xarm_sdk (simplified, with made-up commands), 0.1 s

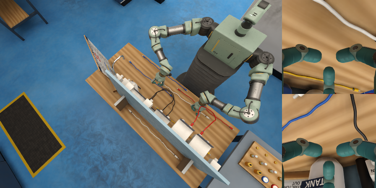R 491 -264 128, 23 -14 -96, 84 53 12, 24, tips 0 -20 132, 18 10 133, -18 10 133. L 438 162 60, 23 18 -96, -89 45 -13, 24, tips 0 20 133, 18 -10 133, -17 -10 133. Base. Camera 913 37 1301, -20 -26 -94, -70 71 -5
right.set_servo_cartesian([490.8, -264.3, 128.1, 172.9, 13.7, 120.4])
right.set_gripper_position(144)
right.move_thumb(0.0, -19.6, 132.4)
right.move_index(17.7, 10.3, 132.7)
right.move_middle(-17.5, 9.8, 132.6)
left.set_servo_cartesian([437.9, 161.9, 60.2, -172.3, 15.0, -114.7])
left.set_gripper_position(145)
left.move_thumb(0.0, 20.1, 132.7)
left.move_index(17.6, -10.5, 133.0)
left.move_middle(-17.2, -9.9, 133.0)
base.move(0.0, 0.0, 0.0)

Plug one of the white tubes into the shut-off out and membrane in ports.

right.set_servo_cartesian([464.0, -272.9, 102.7, 174.3, 15.2, 108.8])
right.set_gripper_position(145)
right.move_thumb(0.0, -19.6, 132.3)
right.move_index(17.4, 10.3, 132.5)
right.move_middle(-17.8, 9.5, 132.4)
left.set_servo_cartesian([412.4, 199.1, 55.1, -173.8, 16.1, -103.1])
left.move_thumb(0.0, 20.1, 132.8)
left.move_index(17.3, -10.4, 132.8)
left.move_middle(-17.1, -9.9, 133.0)
base.move(0.1, 0.0, 0.0)
